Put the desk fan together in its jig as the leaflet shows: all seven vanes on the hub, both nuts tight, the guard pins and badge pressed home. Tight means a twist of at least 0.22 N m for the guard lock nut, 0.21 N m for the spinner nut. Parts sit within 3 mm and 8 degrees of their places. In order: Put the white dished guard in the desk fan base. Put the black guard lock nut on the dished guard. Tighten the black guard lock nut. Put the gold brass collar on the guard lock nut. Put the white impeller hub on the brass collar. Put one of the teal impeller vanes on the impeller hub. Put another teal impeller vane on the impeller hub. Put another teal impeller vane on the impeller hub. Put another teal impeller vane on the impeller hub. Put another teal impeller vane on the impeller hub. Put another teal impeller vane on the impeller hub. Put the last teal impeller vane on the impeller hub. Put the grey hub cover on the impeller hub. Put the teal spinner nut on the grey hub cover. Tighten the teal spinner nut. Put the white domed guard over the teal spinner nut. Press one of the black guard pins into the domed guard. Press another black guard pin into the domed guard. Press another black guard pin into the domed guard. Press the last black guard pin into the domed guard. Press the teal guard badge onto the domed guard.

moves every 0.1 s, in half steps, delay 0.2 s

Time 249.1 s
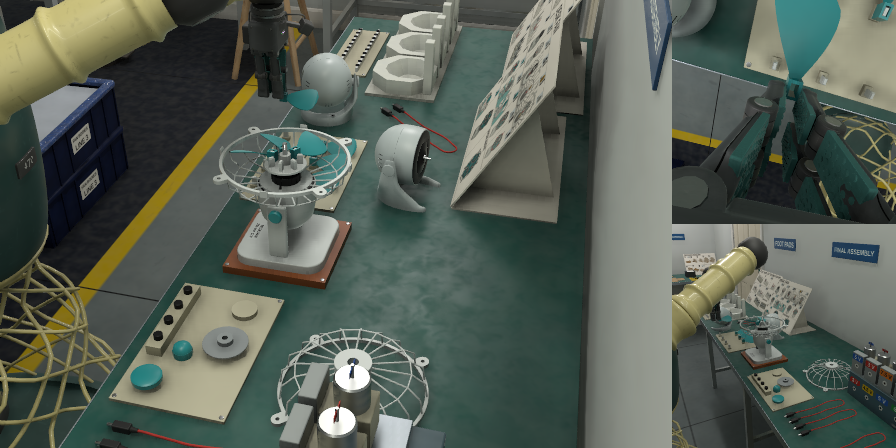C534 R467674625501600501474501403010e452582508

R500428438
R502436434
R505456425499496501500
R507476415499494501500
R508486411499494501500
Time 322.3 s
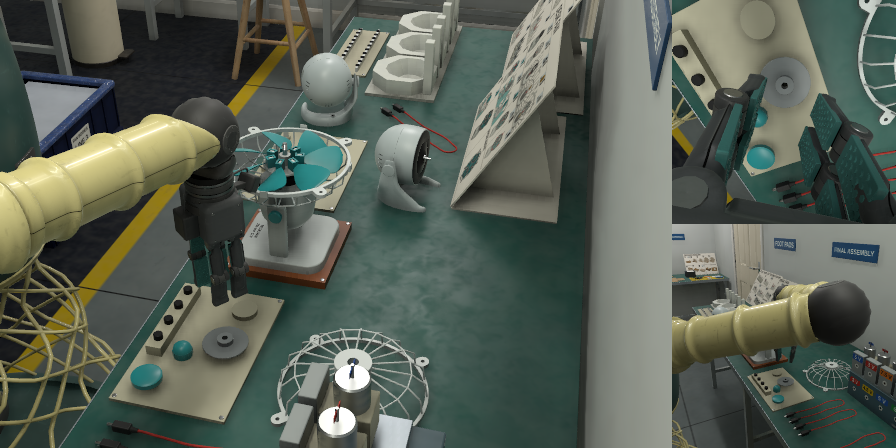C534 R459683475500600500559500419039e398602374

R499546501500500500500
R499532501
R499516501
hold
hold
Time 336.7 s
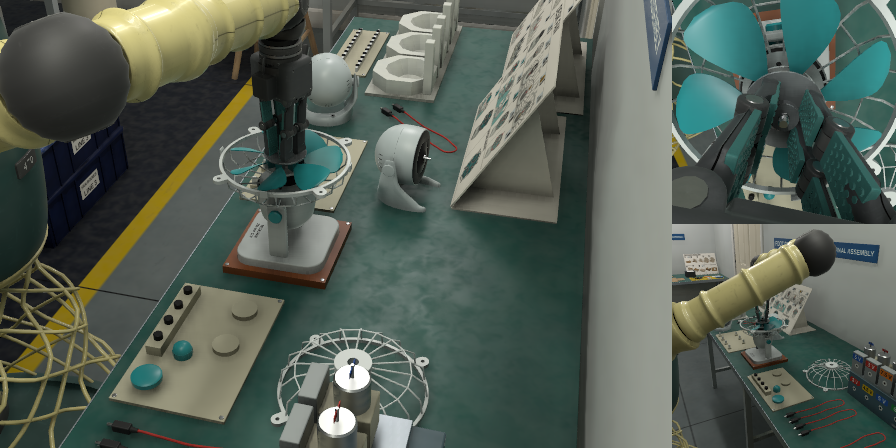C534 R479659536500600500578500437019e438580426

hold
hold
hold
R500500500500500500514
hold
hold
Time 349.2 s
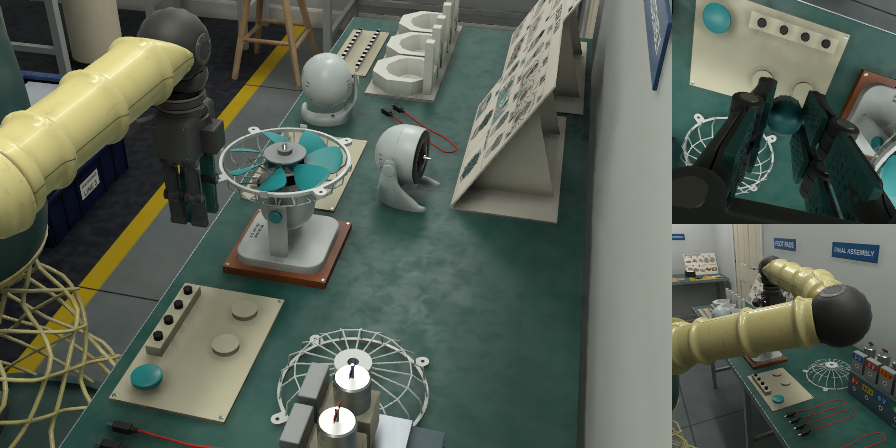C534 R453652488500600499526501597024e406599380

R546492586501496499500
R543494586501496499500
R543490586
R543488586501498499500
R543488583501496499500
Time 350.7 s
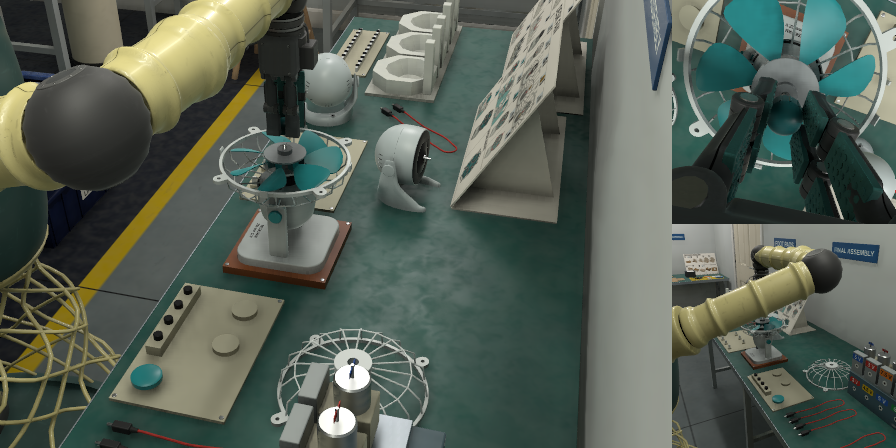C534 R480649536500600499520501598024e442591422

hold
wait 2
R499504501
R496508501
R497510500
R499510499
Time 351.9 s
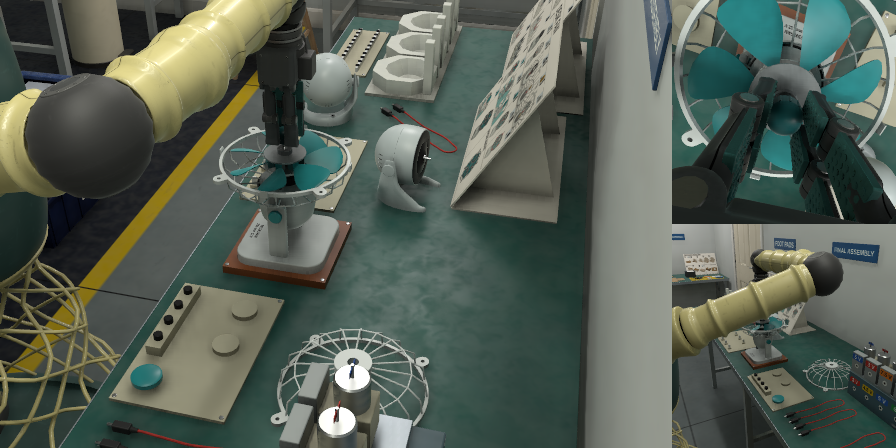C534 R479653536500600500521500598024e442593422

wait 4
R499502501
R499504501
hold
R500502500
R500502500
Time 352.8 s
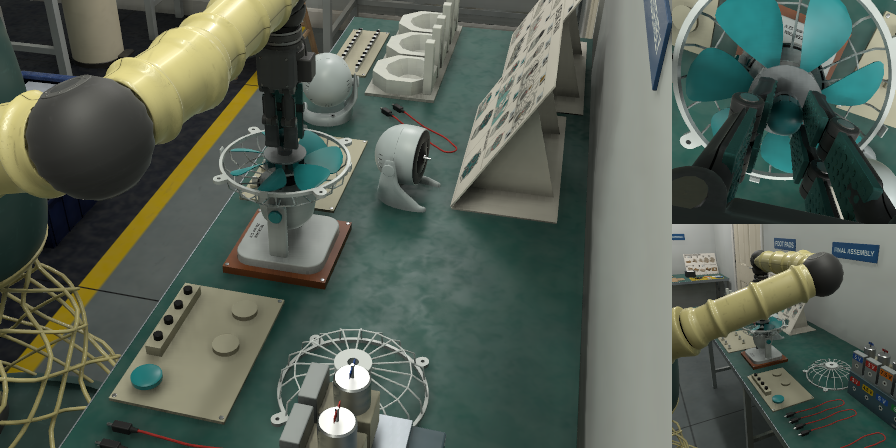C534 R479654536500600500521500598024e442593422

R499502501
R500502503
R501504501
hold
R499502501
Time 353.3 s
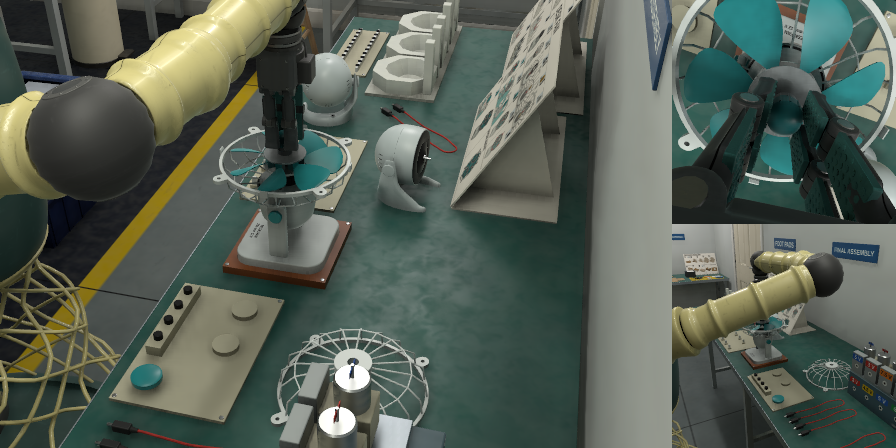C534 R479655536500600500521500598024e443594422

hold
hold
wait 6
R500502500500504500500
R500502500500530500500
R500502500500556500500
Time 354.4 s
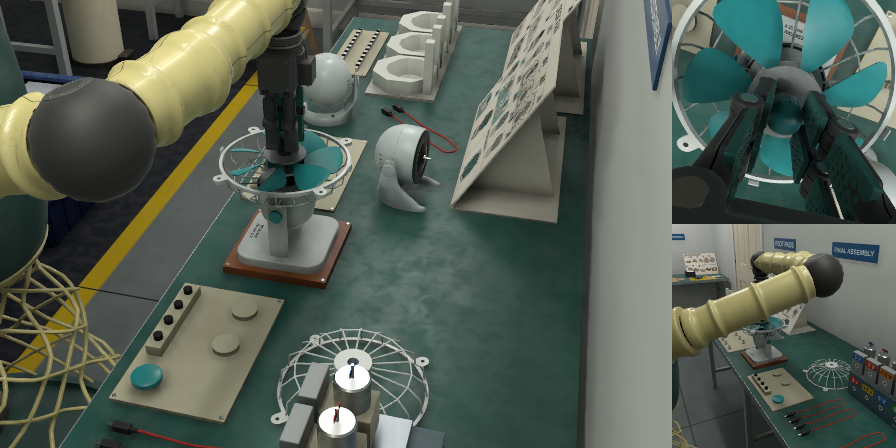C534 R479655536500600500521500598024e443594422

R500502500500568500500
R499502501500570500500
R499504501499570499500
R499504501499568499500
R499502501500568500500
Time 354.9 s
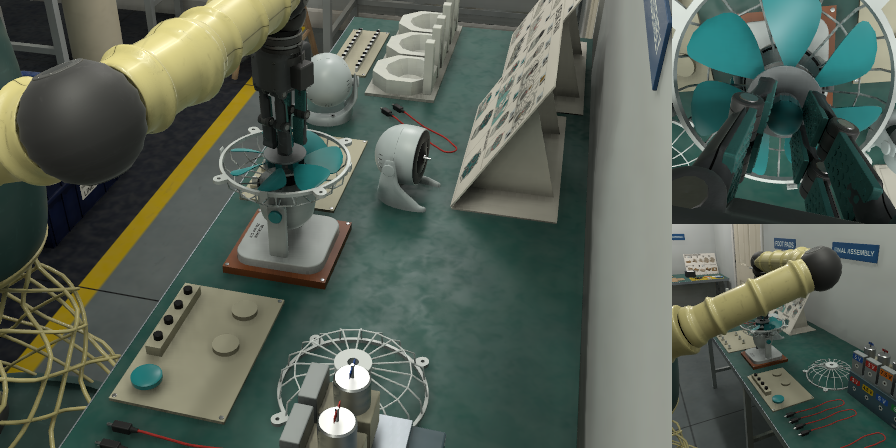C534 R479655536500600500569500572024e440587423

R499502501500570500500
R499504501500570500500
R499502501500570500500
R499502501500568500500
R499504501500568500500
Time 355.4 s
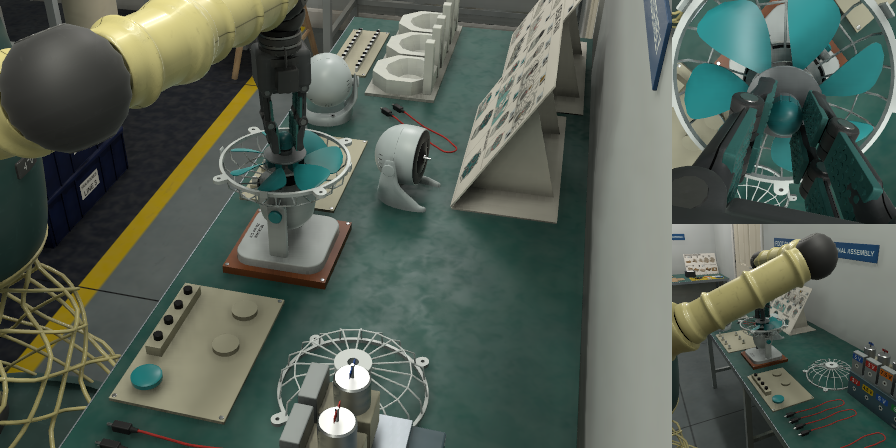C534 R479655536500600500599500514024e437579425

R499502501500570500500
R499502501500570500500
R499502501500570500500
R499504501500570500500
R499502501499568501500
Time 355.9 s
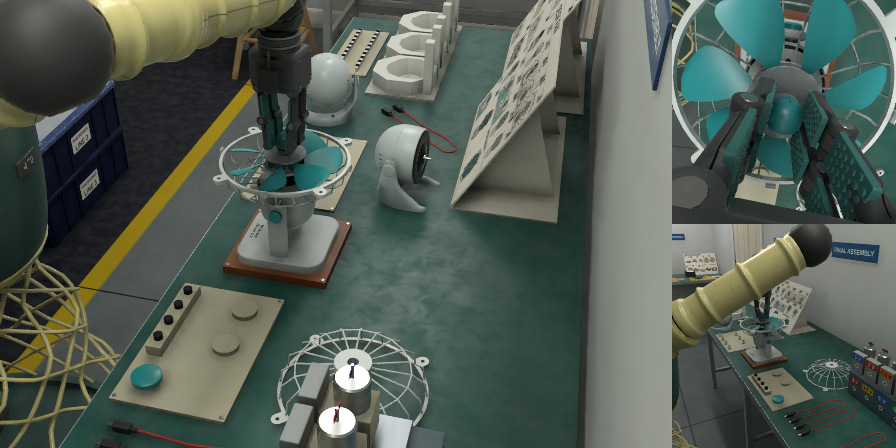C534 R479655536500600500586500450024e434571428

R499502501499568501500
R499502501500570500500
R499504501500570500500
R499502501499570501500
R499502501500568500500
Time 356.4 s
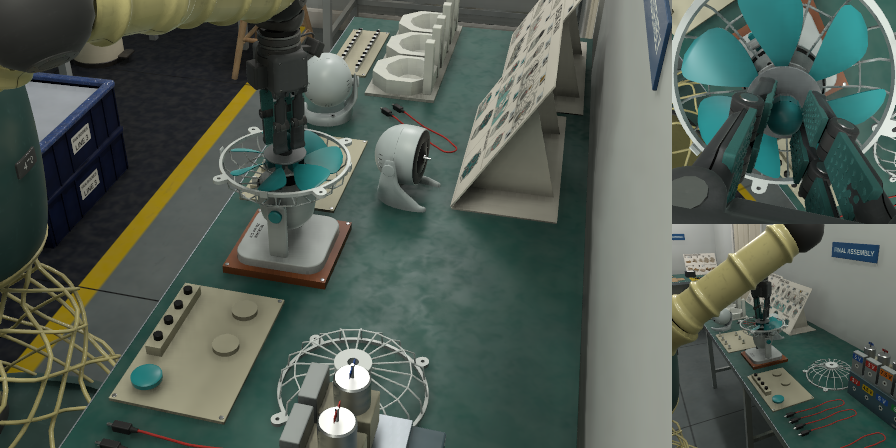C534 R479655536500600500536500407024e430562432

R499502501500568500500
R499504501499570501500
R500502503499570501500
R500502503500570500500
R499502501500570500500
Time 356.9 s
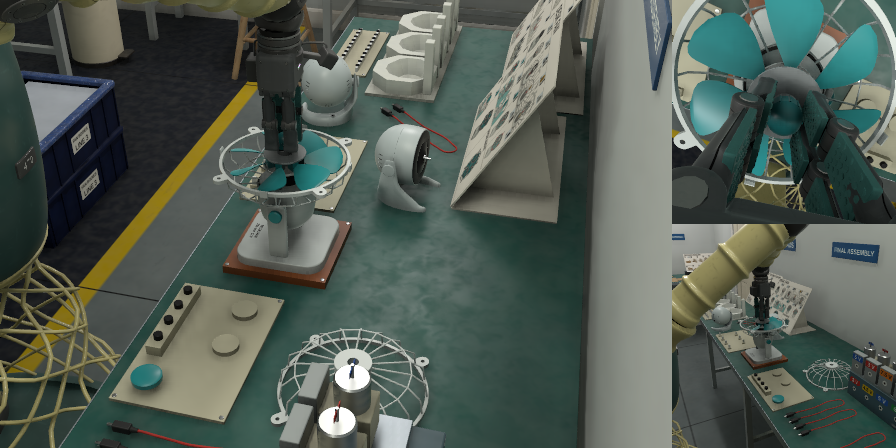C534 R479655536500600500478500403024e426554438

R499504501499568499500
R500504503499564499500
R500502503500540500500
hold
hold
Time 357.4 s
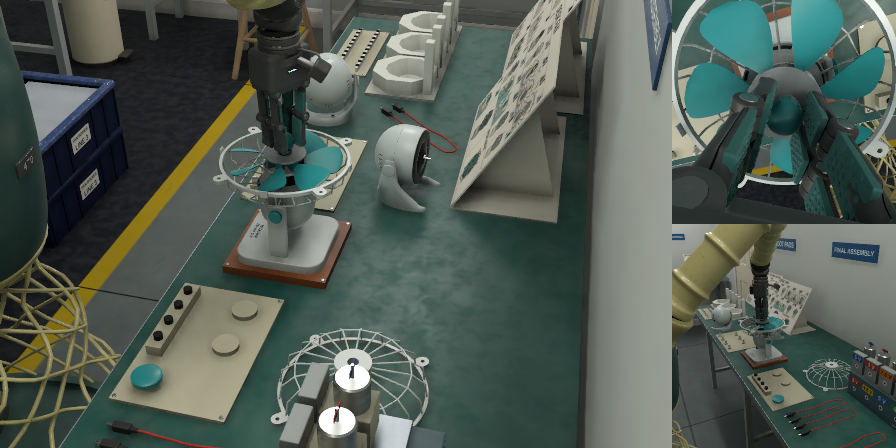C534 R479655537501600500421500439024e419543447

R499502501
hold
R500500500
hold
hold
R499498501
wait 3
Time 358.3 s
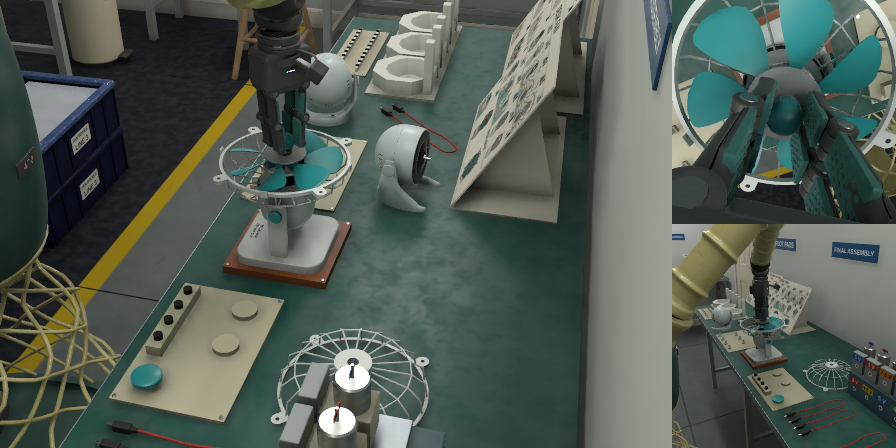C534 R479655537501600500419500441024e419543447

hold
hold
hold
hold
hold
R499496501
hold
hold
R499498501500500500515
R500500503500500500511
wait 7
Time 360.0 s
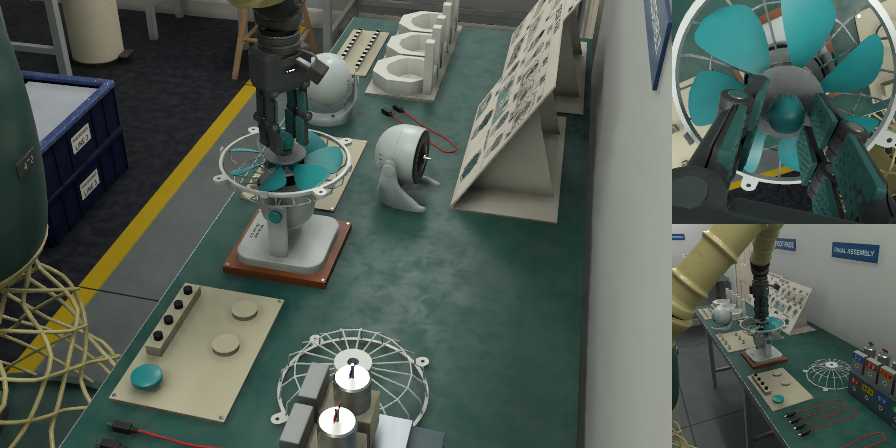C534 R479655537501600500420500441035e419543448

R501500499
R503500497500494500500
R501500499500456500500
R500500500499416501500
R501502499499400501500
R501500499500396500500
R499500501500396500500
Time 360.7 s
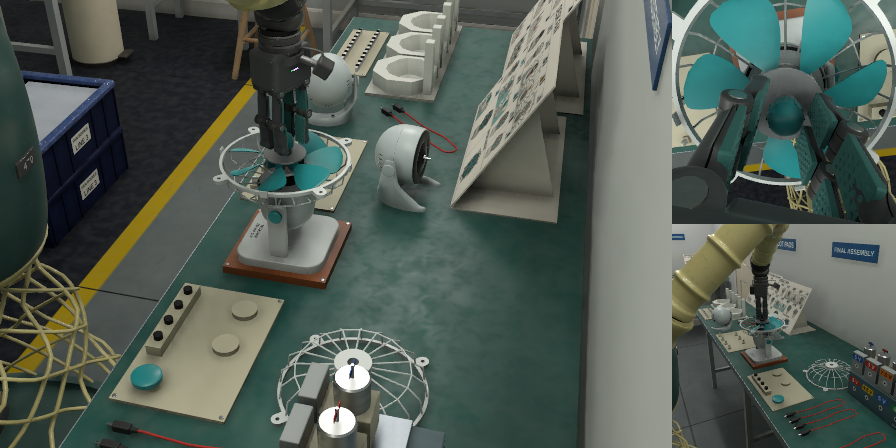C534 R479655536500600499452499412035e424551440

R497500500500396500500
R500502500500396503500
R503502500500396503500
R501502501500398500500
R499500501500396500500
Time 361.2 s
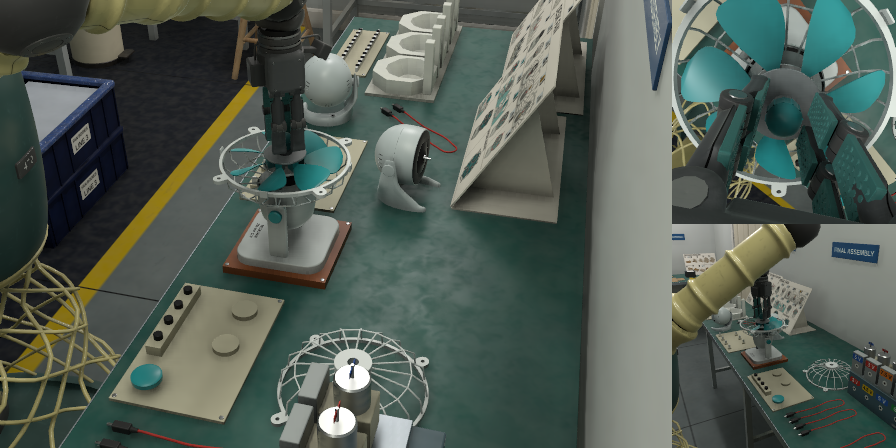C534 R479655536500600500547500412035e432566431

R497500500500396500500
R500502500500396500500
R500502500500396500500
R500500500500404500500
R499500501499442501500
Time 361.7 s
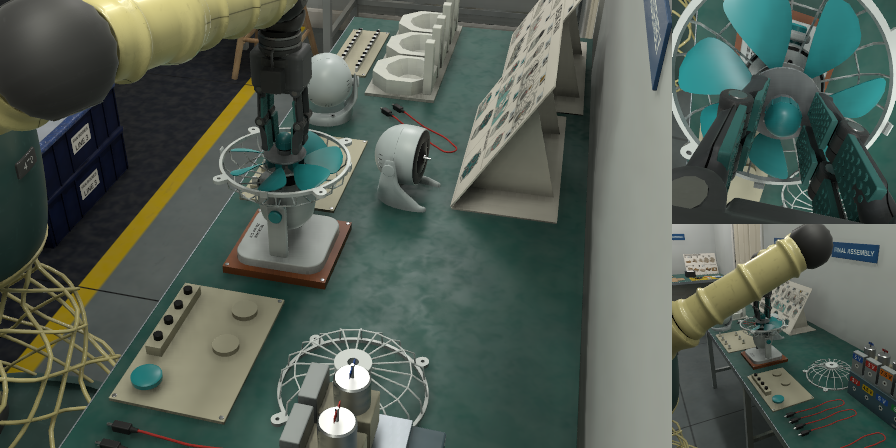C534 R479656536500600500600500492035e437578425

R499500501499480501500
R500500503
hold
R500500500500500500465
hold
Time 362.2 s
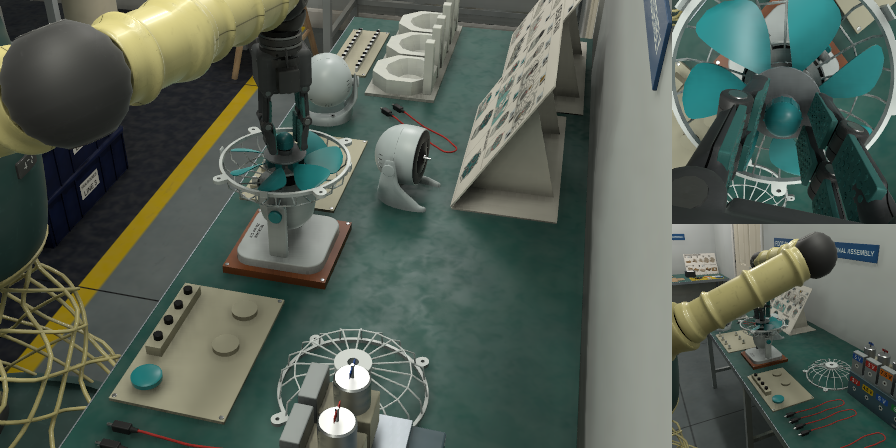C534 R479656536500600499596500528035e438581425

hold
hold
hold
R500500500
hold
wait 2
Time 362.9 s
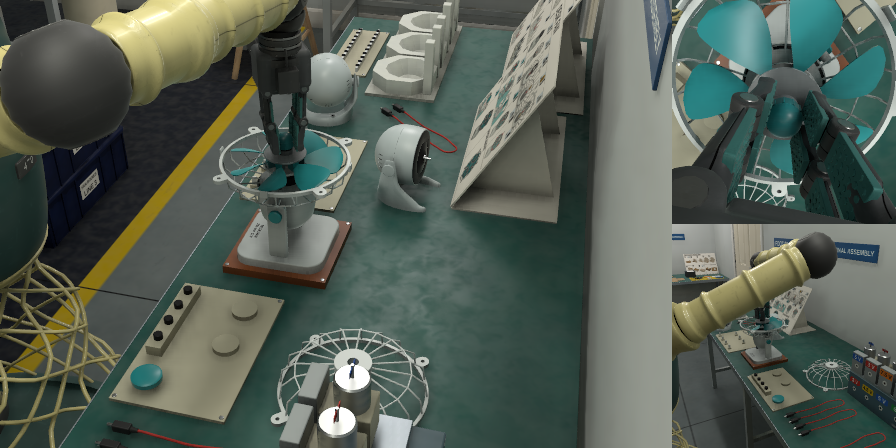C534 R479656536500600499596500529024e438581425

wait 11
R500500500500508500500
R500500500500520500500
R500500500500528500500
R500500500501530499500
R499498501501530499500
R499498501500530500500
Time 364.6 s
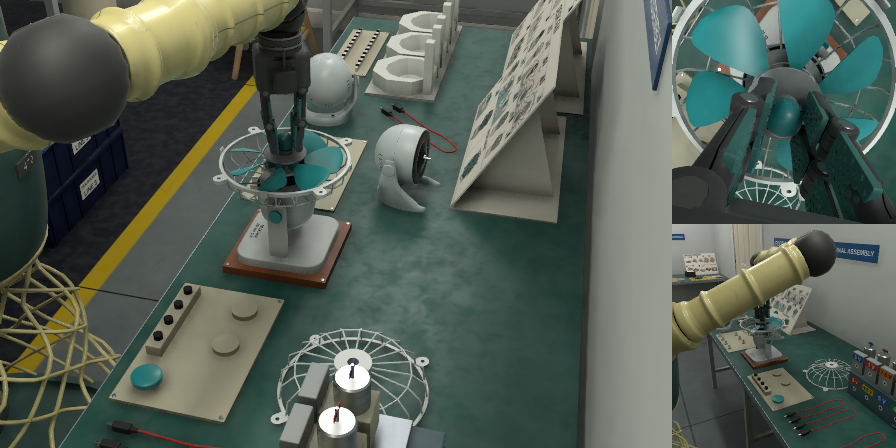C534 R479656536500600499599500513024e437579425

R499498501500530500500
R499498501500530500500
R499498501500530500500
R499498501500530500500
R500498500500530500500
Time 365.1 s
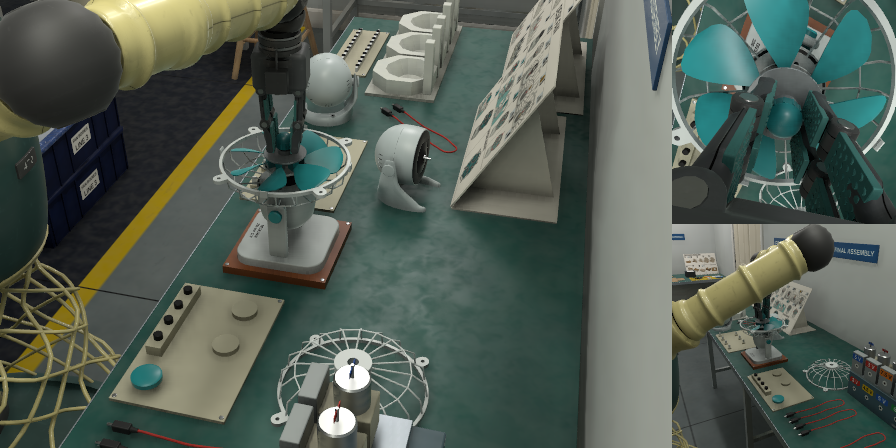C534 R479656536500600500599500484024e436575427

R501498501500530500500
R501498501500530500500
R501498501500530500500
R499498501500530500500
R499498501500530500500
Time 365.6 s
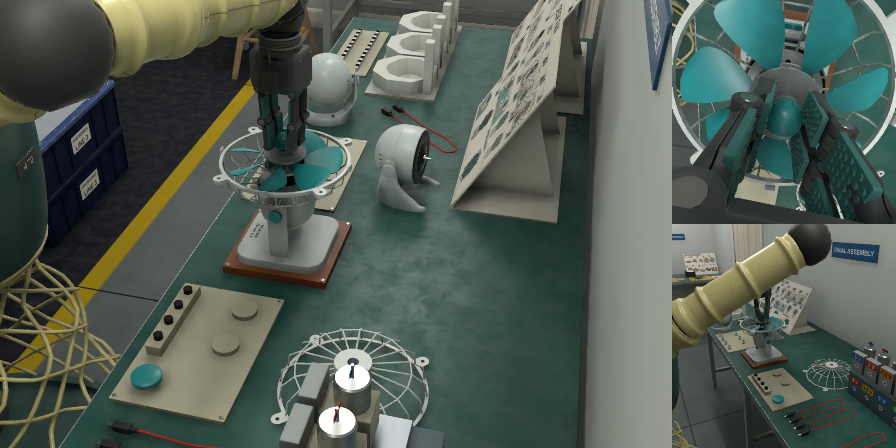C534 R479656536500600500590500456024e434571428

R499498501500530500500
R499498501500530500500
R499498501500524500500
hold
hold
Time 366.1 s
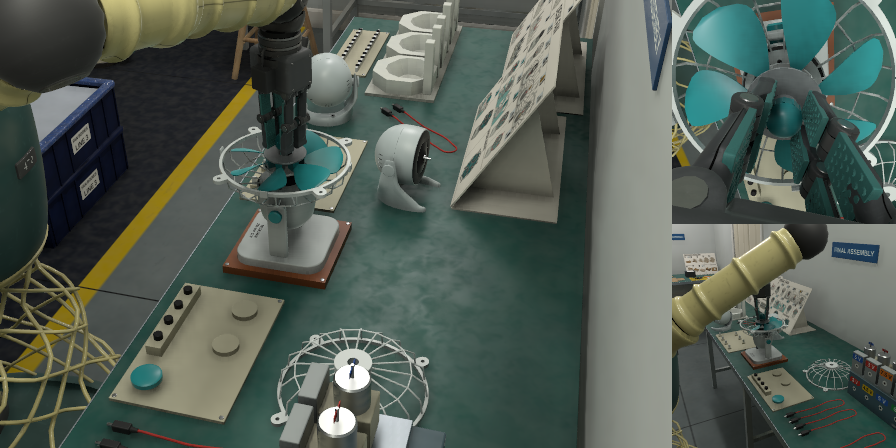C534 R479656536500600500576500435024e433568430

R500498500500504500500
R499498501500530500500
R500500500500556500500
R500500500500566500500
R500500500500568500500
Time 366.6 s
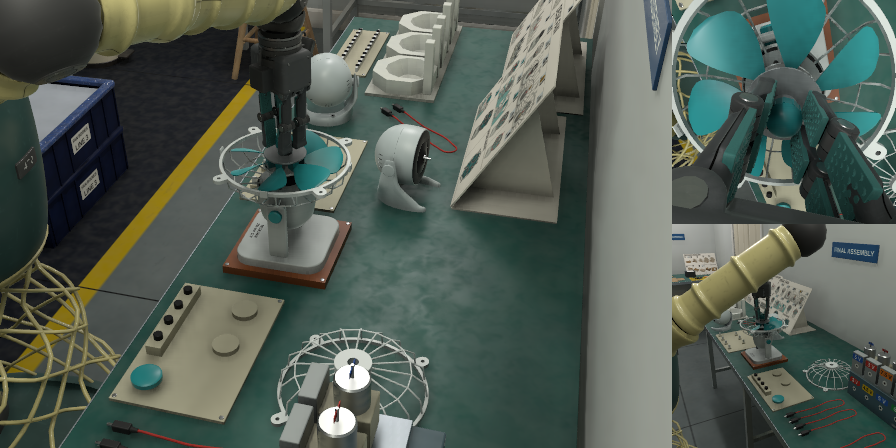C534 R479656536500600500560500420024e431565431

R500500500500570500500
R500500500499570499500
R499498501499568499500
R499498501500568500500
R499500501500568500500
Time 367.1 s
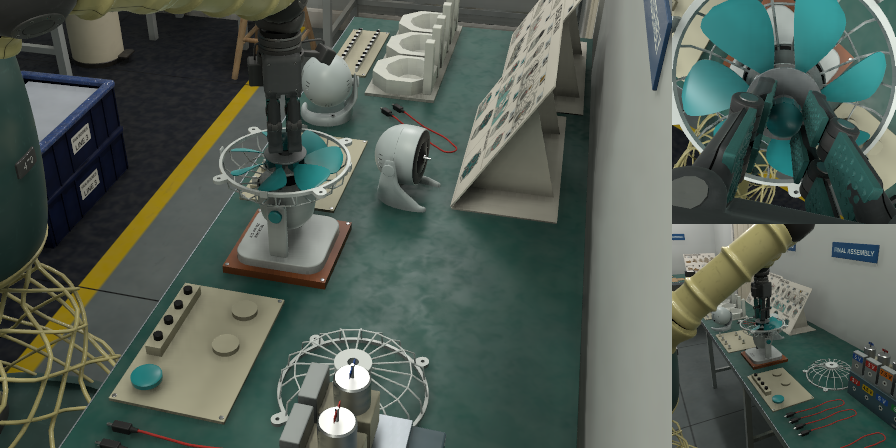C534 R479656536500600500499500400024e426555437

R499500501499570499500
R501498501500570500500
R501498501500568500500
R500498500499568499500
R499498501499568499500
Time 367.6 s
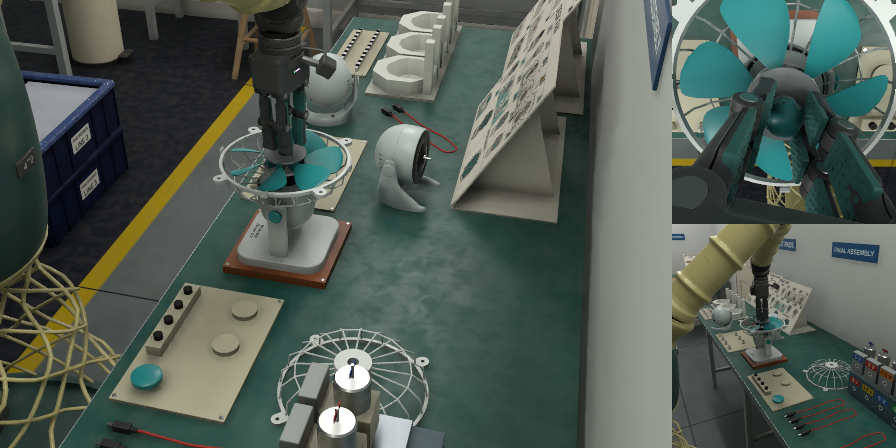C534 R479656536500600500442500418024e422547443

R500500503500570500500
R501500501500570500500
R500500500500568500500
R500500500500568500500
R500500500499568499500
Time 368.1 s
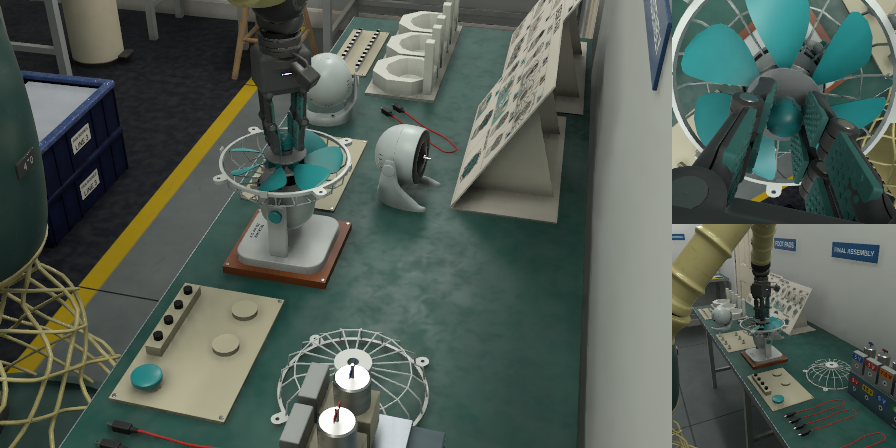C534 R479656536500600500403500478024e414536456

R500500503499568499500
R500500503500564500500
R500498500500540500500
hold
hold
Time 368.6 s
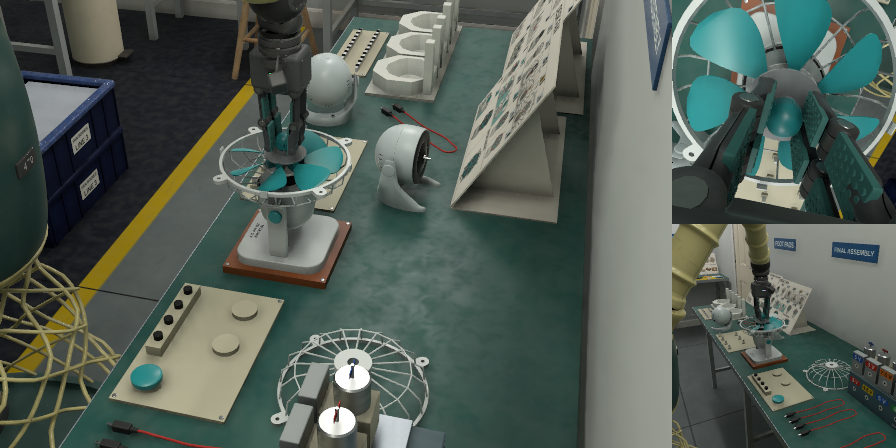C534 R479656536500600500406500535024e409530467

R500500500500500500515
R500500500500500500514
hold
hold
hold
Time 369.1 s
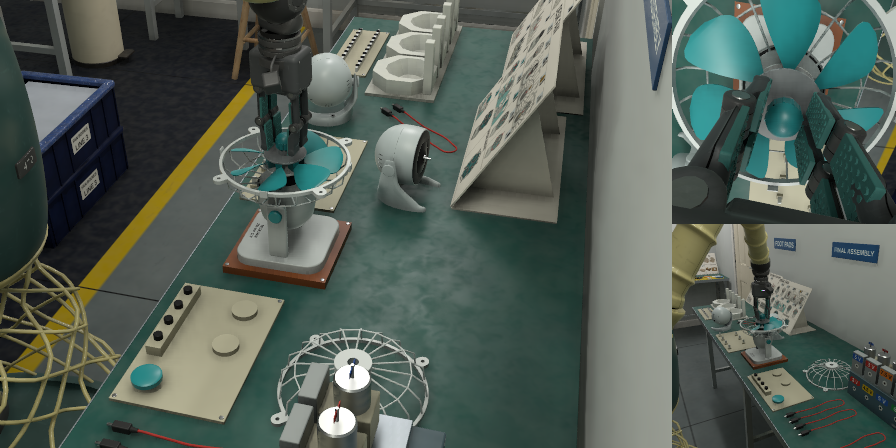C534 R479656536500600500409500540037e408529468

hold
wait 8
R500500500500486500500
R500500500500462500500
R500500500500446500500
R500500500500440500500
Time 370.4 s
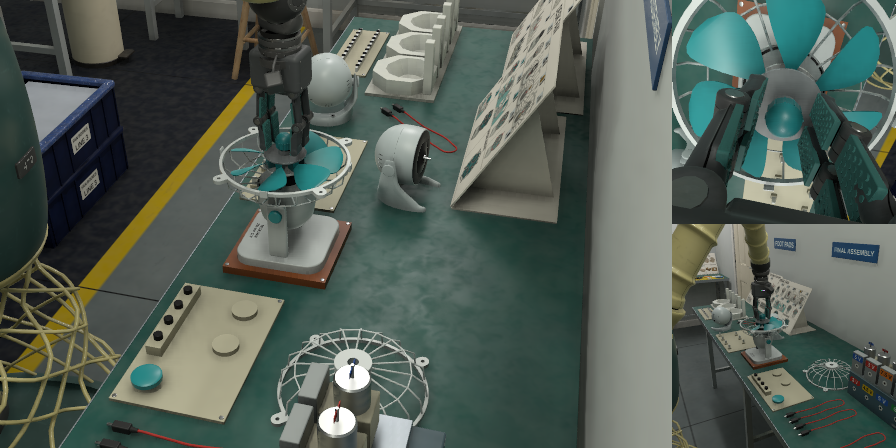C534 R479656536500600500404500528038e409531465

R499500501500438500500
R499500501500440500500
R500500500500440500500
R500500500499440501500
R499500501500440500500
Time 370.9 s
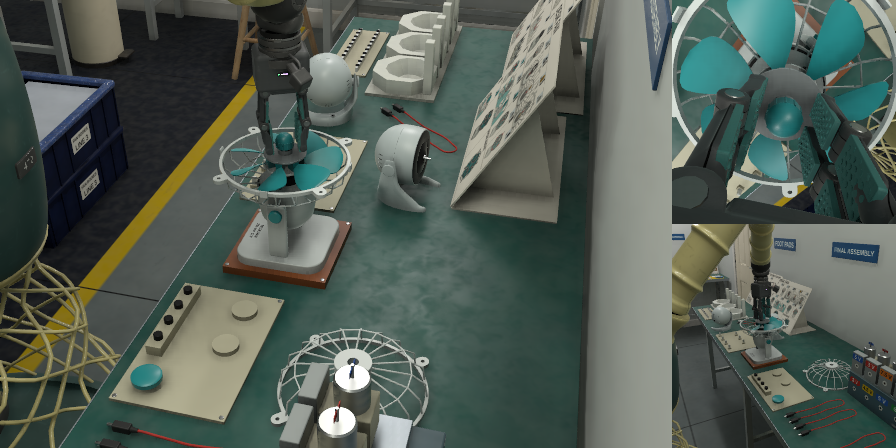C534 R479656536500600500405500470038e416538453

R499500501501440501500
R500500500500440500500
R501500499500442500500
R499500501499440501500
R500500503500440500500
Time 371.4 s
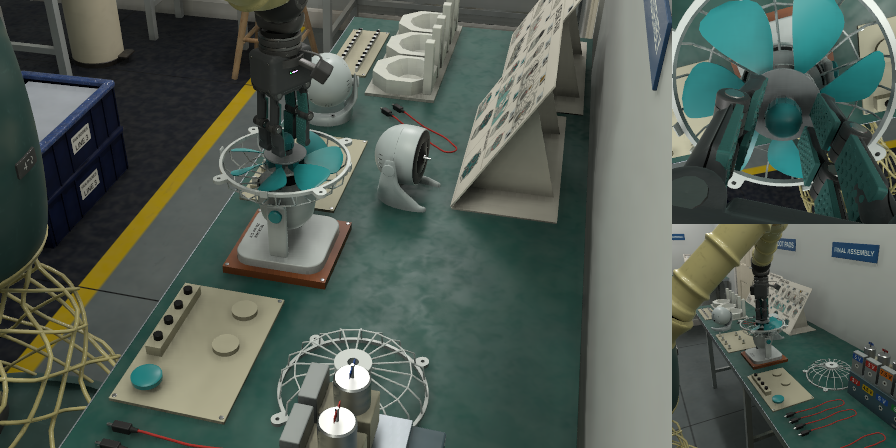C534 R479656536500600500433500426038e420545446

R501502501500440500500
R500502500500440500500
R500500500500440500500
R500500500500440500500
R500500500501440501500
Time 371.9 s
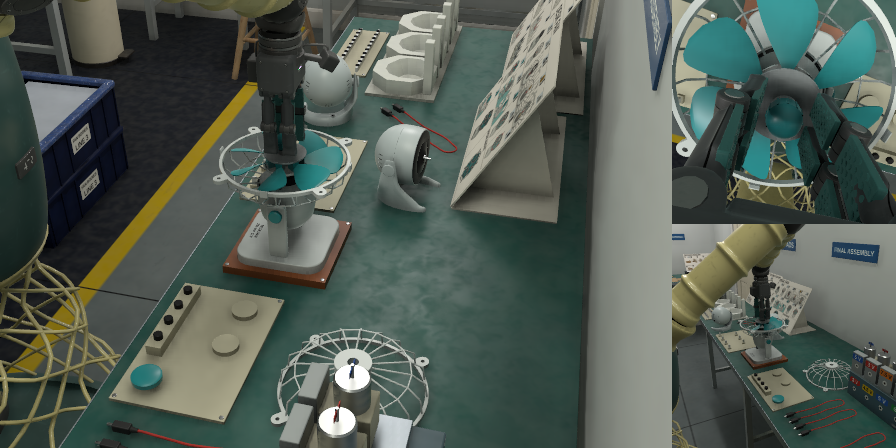C534 R479656536500600499490499401038e427555437

R499500501500440503500
R500500500500442500500
R500500500500440500500
R499500501500440500500
R500500500500440500500
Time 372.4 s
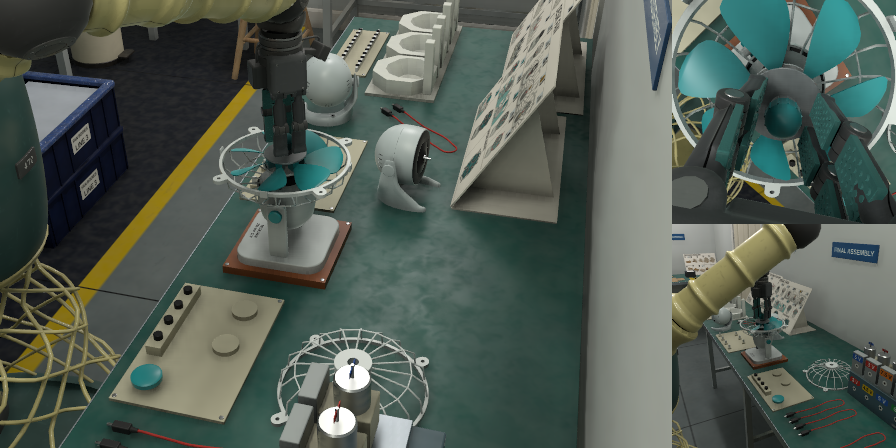C534 R479656536500600499546500411038e431564432

R500500500500440500500
R499500501500440500500
R499500501500440500500
R501500501500454500500
R501500501500480500500
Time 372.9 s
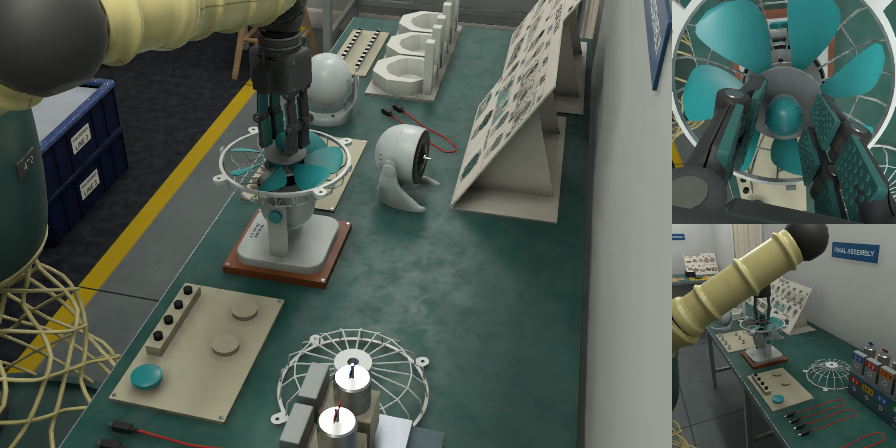C534 R479656536500600499587500451038e434571428

R499500501500496500500
hold
hold
hold
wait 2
R500500500500500500462
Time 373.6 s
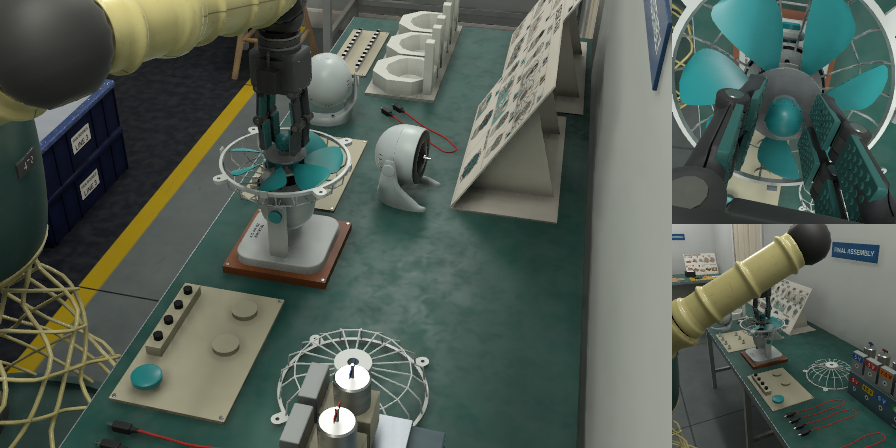C534 R479656536500600499591500460038e435572428

hold
hold
hold
hold
hold
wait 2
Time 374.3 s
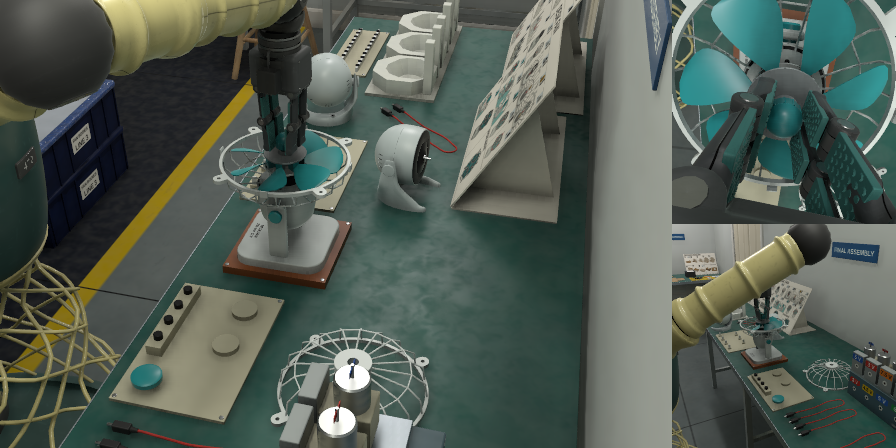C534 R479656536500600500591500460024e435572428

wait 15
R499500501500518500500
R499500501500550500500
R499500501499570499500
R499500501500576500500
R500500500500578500500
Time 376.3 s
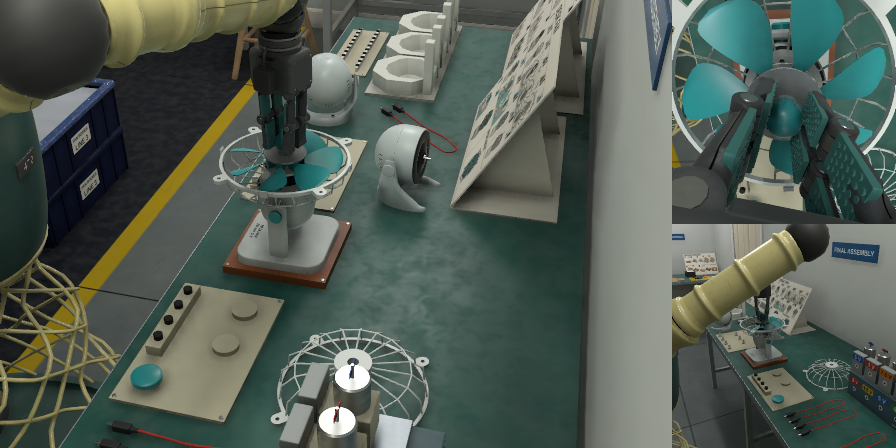C534 R479656536500600500574500433024e433568430

R500500500500578500500
R500500500500578500500
R499500501500578500500
R500500503500578500500
R500500503500578500500
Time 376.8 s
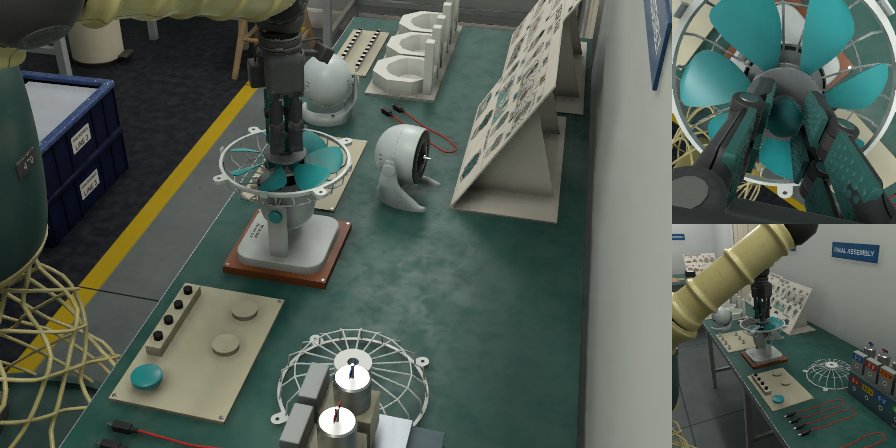C534 R479656536500600500516500401024e429560434

R499500501500578500500
R499500501500578500500
R499500501500578500500
R499500501500576500500
R501500501500576500500
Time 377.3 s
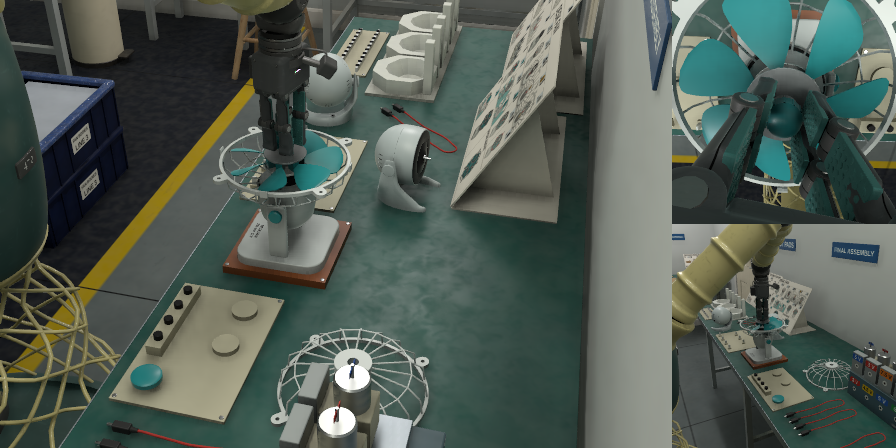C534 R479656536500600500438500422024e422547444

R501500501500578500500
R501500501499578499500
R499500501497578500500
R499498501500578500500
R499498501500576500500
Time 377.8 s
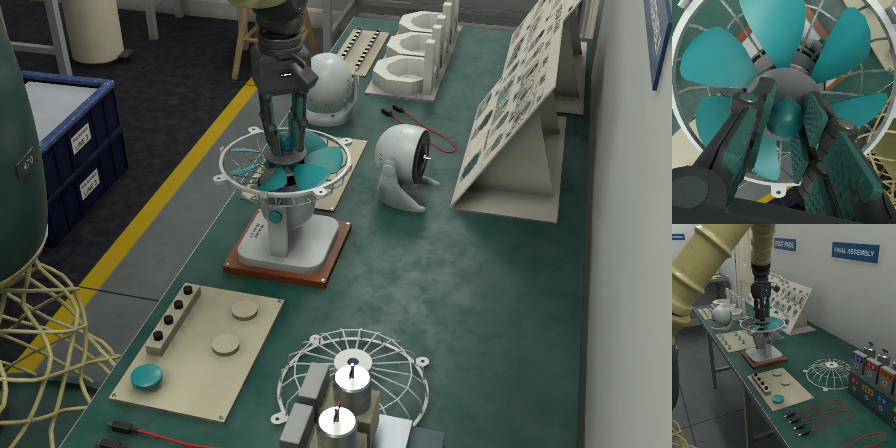C534 R479656536500600500403500477024e416539453

R499500501499576501500
R500498500500560500500
R500498500499528499500
hold
R500498500500500500500
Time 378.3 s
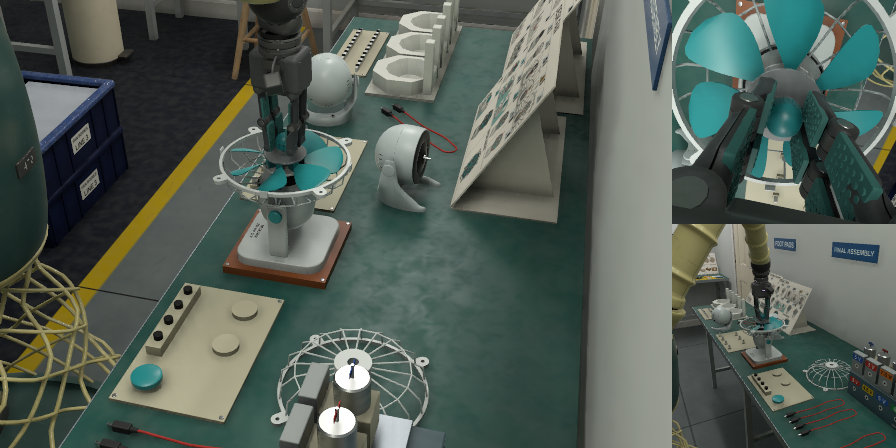C534 R479656536500600501408500540024e408530467

hold
R500500500500500500515
hold
hold
hold
hold
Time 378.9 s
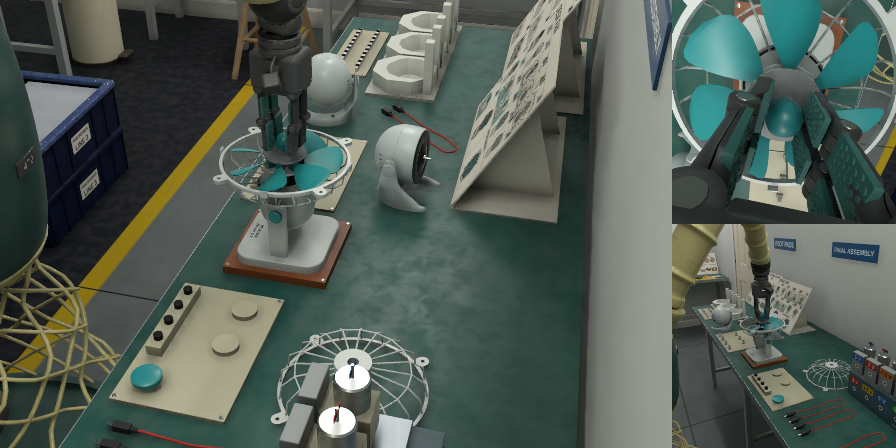C534 R479656536500600501409500540039e408530467

hold
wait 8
R499500501500486500500
R499500501500462500500
R500500500500444500500
R500500500500440500500
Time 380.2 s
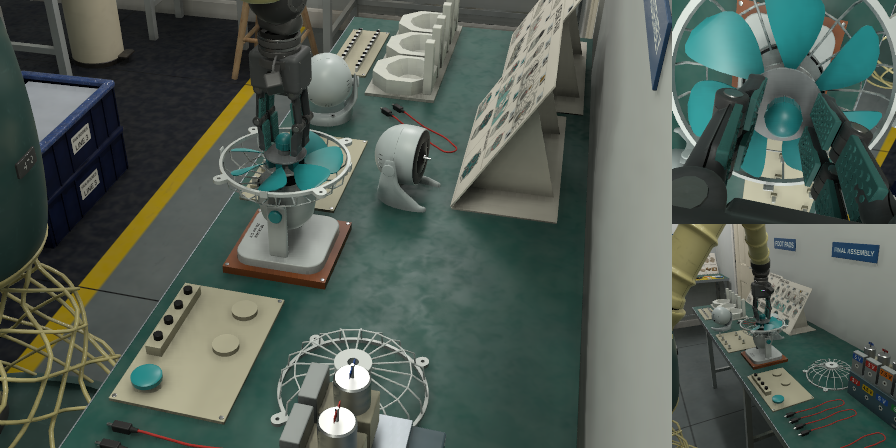C534 R479656537500600500404500528039e410531465

R500500500500440500500
R500500500500440500500
R500500500500440500500
R500500500500440500500
R499500501500440500500
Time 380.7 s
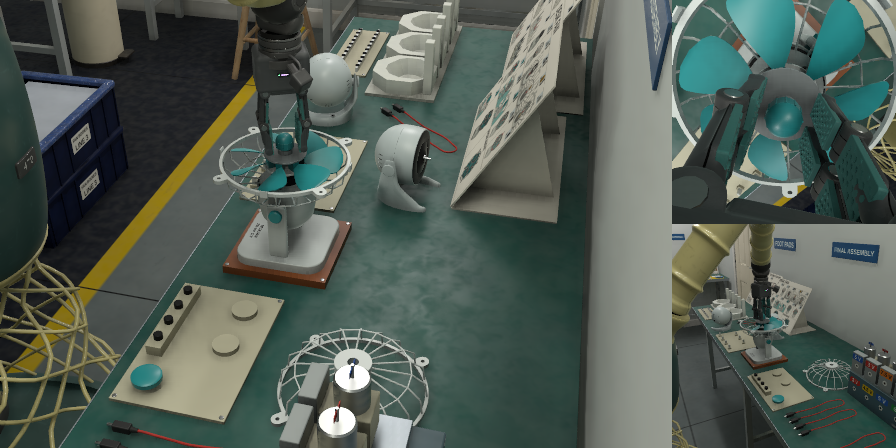C534 R479656536500600500405500470039e416539453

R499500501500440500500
R500500500499440501500
R501500501499440501500
R500500500501440501500
R500500500501440501500
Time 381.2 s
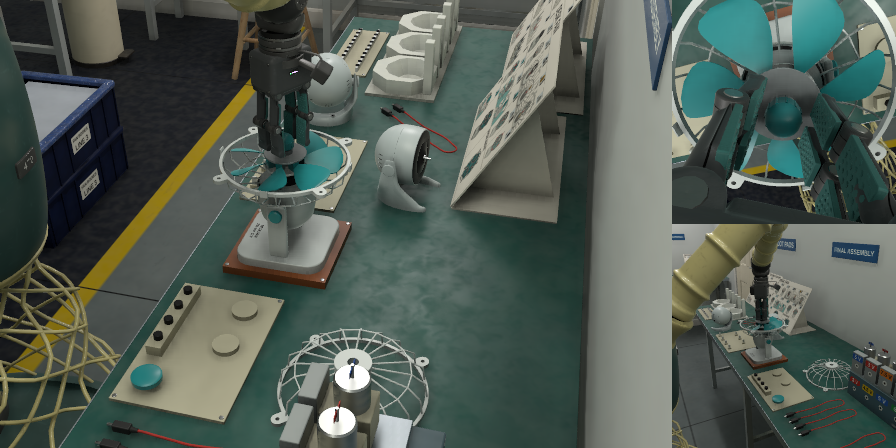C534 R479656536499600499437499422039e422547444

R500500500500440500500
R499502501500440500500
R499500501500442500500
R500500497500442500500
R500500500500440500500
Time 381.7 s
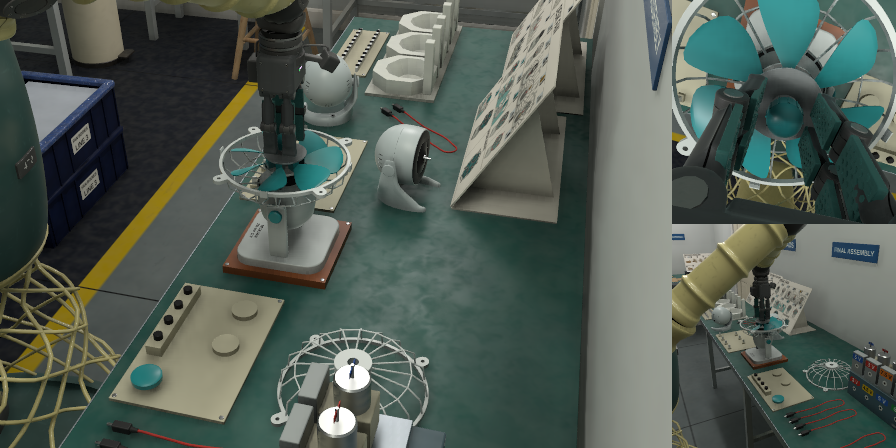C534 R479656536499600499490499401039e427556437

R500500503500440500500
R500500503500440500500
R500500500500440500500
R500500500500440500500
R500500500499440501500
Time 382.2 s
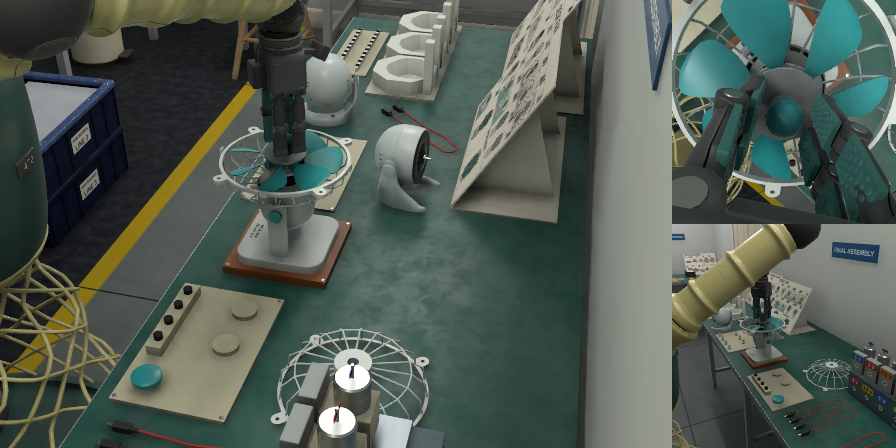C534 R479656536500600499541499409039e430562433

R499500501499440501500
R500502500500440500500
R500500500500440500500
R500500500500454500500
R500500503500478500500
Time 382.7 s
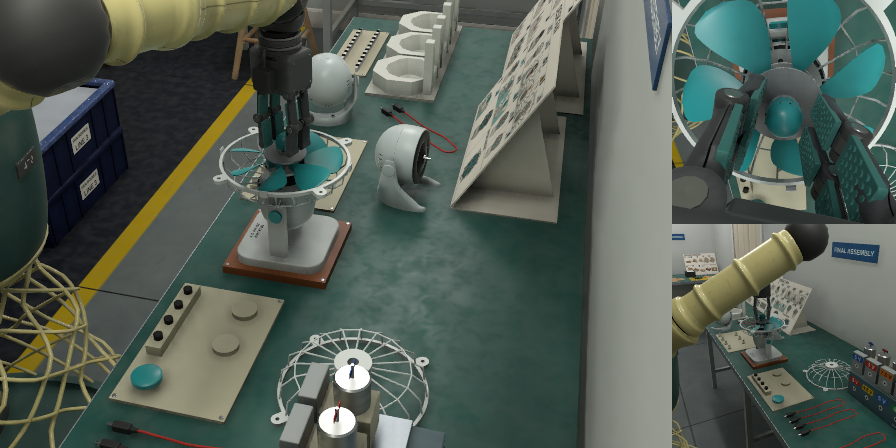C534 R479656536500600499584499446039e434570429

hold
R499500501
hold
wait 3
R500500500500500500461
hold
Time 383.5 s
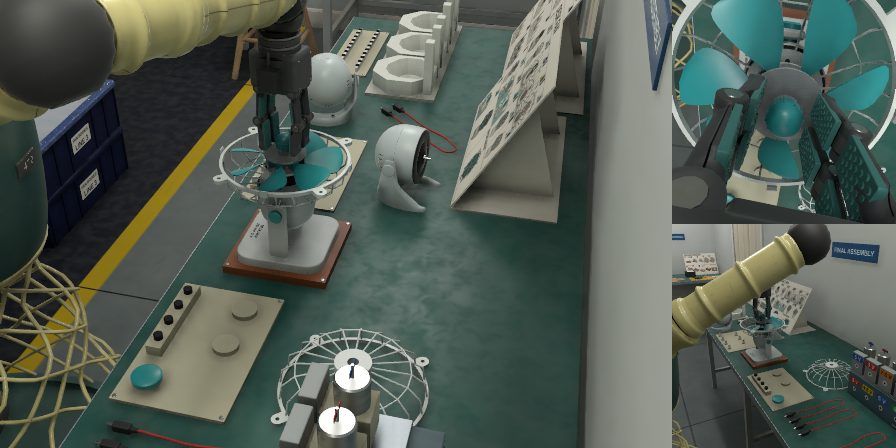C534 R479656536500600499592499460039e435572428

hold
hold
hold
hold
hold
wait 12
